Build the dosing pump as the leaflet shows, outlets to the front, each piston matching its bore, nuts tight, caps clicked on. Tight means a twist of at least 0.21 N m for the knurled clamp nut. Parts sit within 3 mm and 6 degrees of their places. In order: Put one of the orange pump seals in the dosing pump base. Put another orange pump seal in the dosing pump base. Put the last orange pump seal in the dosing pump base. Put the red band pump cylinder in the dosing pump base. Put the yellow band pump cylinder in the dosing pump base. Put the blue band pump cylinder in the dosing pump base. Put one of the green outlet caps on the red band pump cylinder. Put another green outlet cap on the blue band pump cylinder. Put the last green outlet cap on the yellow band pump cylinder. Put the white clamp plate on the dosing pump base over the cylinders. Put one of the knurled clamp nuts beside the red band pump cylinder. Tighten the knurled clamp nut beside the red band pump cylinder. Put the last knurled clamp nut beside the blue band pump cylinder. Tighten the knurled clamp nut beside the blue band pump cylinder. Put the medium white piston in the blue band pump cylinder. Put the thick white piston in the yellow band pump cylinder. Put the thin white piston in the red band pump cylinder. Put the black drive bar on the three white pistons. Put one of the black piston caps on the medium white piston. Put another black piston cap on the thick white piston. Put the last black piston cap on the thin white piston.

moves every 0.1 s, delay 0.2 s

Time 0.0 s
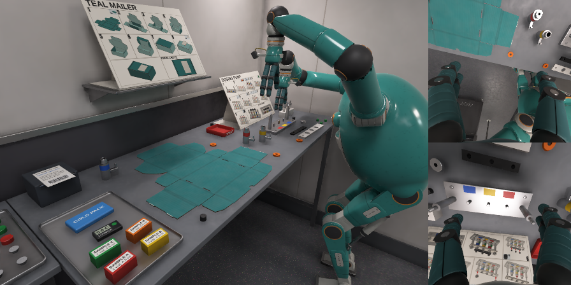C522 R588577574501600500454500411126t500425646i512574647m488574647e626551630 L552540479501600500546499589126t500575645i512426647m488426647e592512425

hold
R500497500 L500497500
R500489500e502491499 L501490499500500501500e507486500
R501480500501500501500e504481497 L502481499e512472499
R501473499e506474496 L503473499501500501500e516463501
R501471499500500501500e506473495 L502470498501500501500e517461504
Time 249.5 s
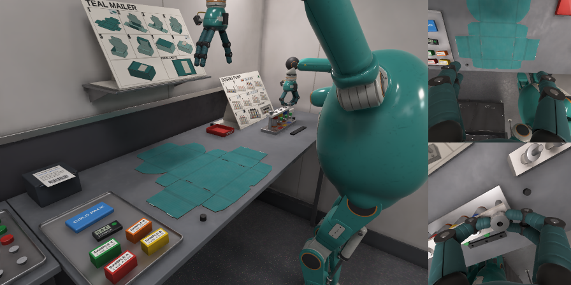C522 R605587605501600501593498537020t500480629i512517631m488516630e679532598 L500513456501600500563499578126t500575645i512426647m488426647e550467402

R501500500502553500500
R501500500502553501500e500497500
R501500500502553501500
R501500500501554501500i500486492
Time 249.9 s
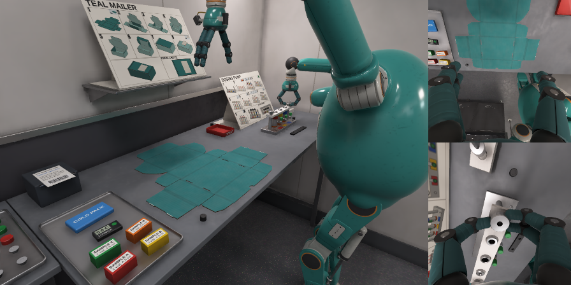C522 R605587605502600501591499460020t500480629i512517631m488516630e679532598 L500513456501600500563499578126t500575645i512426647m488426647e550467402

R501500500501554501500
R500500500502553501500
R500500500502553500500
R501500500501553501500
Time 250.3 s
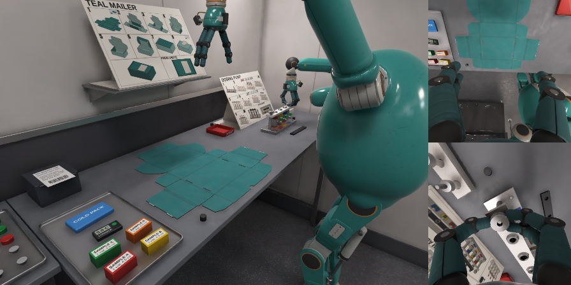C522 R605587605501600500544500410020t500480629i512517631m488516630e679532598 L500513456501600500563499578126t500575645i512426647m488426647e550467402

R501500500501553501500
R500500500502553501500
R500500500502554501500
R500500500502551501500
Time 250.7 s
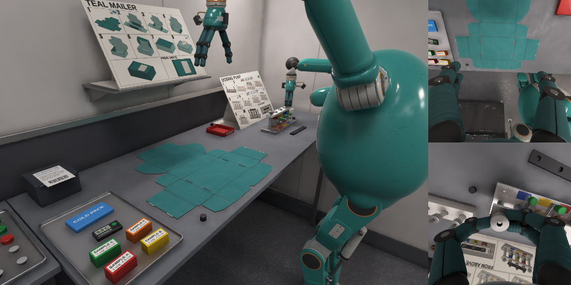C522 R605587605501600500458501409019t500480629i512516630m488516630e679533598 L500513456501600500563499578126t500575645i512426647m488426647e550467402

R500500501501538500500
R500500501501522500500
R499499503501511500500i500491495m500484492
R499499503500504500500
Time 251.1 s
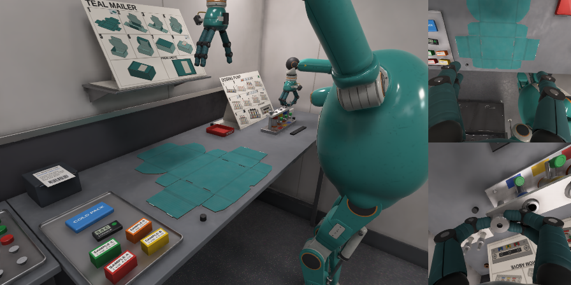C522 R605587605502600500410502457019t500480629i512513629m488518630e679534598 L500513456501600500563499578126t500575645i512426647m488426647e550467402

hold
hold
R499500504500502500500t500512493i500494496m500487494
Rt500504498i500498499m500495498
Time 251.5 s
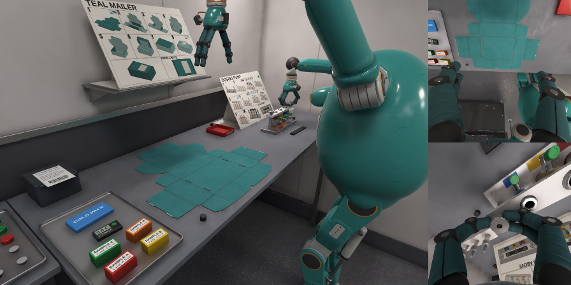C522 R605587605502600501406502465018t500480629i512512629m488518630e679534598 L500513456501600500563499578126t500575645i512426647m488426647e550467402

R499499503500499500500t500499500i500501500m500500501
R499500503500493500500t500498500i500502500m500501500
R499500503499477500500t500497500i500503500m500503500
R499500503499460499500t500496500i500504500m500504500
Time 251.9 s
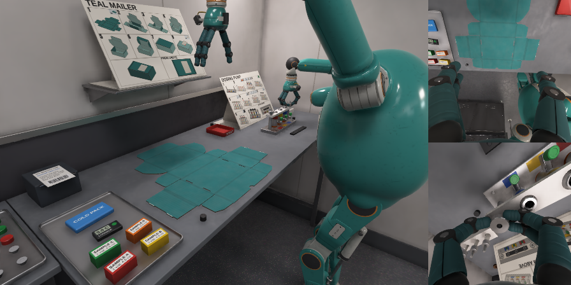C522 R605587605502600501407502464021t500478629i512513630m488520631e679534598 L500513456501600500563499578126t500575645i512426647m488426647e550467402

R499500502499452499500t500493501i500512500m500508500
R500500501498454499500t500507500i500502501m500495500
R500500500498468499500i500501501m500495500
R500500500500484500500i500501501m500495500
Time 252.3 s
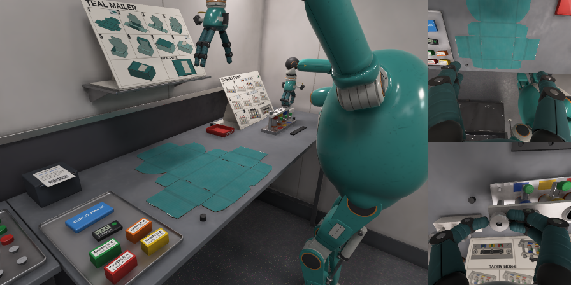C522 R605587605502600501442502419033t500473630i512521630m488525631e679533598 L500513456501600500563499578126t500575645i512426647m488426647e550467402

R500500500500494500500t500500499i500502500m500495500
Rt500503498i500497499m500497499
Rt500509494i500490496m500491495
Rt500516491i500485494m500487493
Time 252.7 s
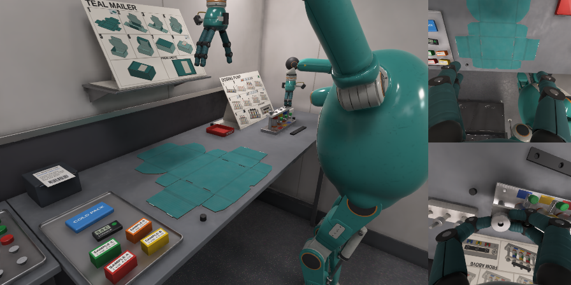C522 R605587606502600500462501408025t500479630i512522631m488519631e679533598 L500513456501600500563499578126t500575645i512426647m488426647e550467402

Rt500517490i500487494m500486493
Rt500517490
Rt500514493i500491496m500489495
hold
R499499499500504500500t500516491i500489495m500487494
R498499500501510500500t500517490m500486493
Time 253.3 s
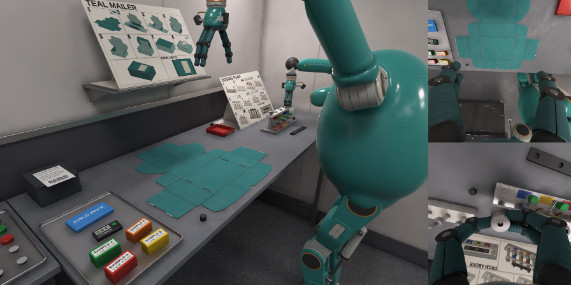C522 R605588606502600500462501408020t500481629i512517629m488518630e679533598 L500513456501600500563499578126t500575645i512426647m488426647e550467402

R498499500501515501500
R498499500501517501500
R498499500500516500500
R498499500500514500500
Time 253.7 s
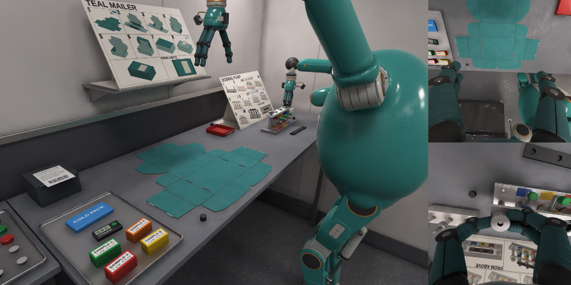C522 R605588606502600501451501413020t500481629i512517629m488518630e679533598 L500513456501600500563499578126t500575645i512426647m488426647e550467402

R498499501501513501500
R497499501501512501500
R497499502501511500500
R497499502501510500500
